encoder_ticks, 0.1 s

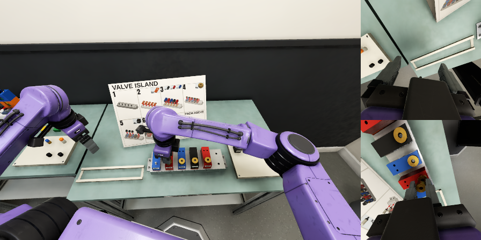R joints 85 -2 96 94 -53 -120 -136, 350 127 106, -1 -1 -100, -100 -6 1, 24. L joints 134 114 65 132 -32 -148 63, 311 437 148, 0 0 -100, -32 -95 0, 92. Torso joints 705. Base. Head 14 49. Camera 126 20 599, 64 16 -75, 25 -97 0
3012,2023,3144,3122,1441,683,497,24,3569,3340,2788,3548,1685,366,2765,92,705,0,0,2048,2210,2601

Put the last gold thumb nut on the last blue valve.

2972,1941,3163,3065,1410,646,334,16,3571,3342,2783,3549,1681,369,2762,92,707,0,0,2048,2210,2601
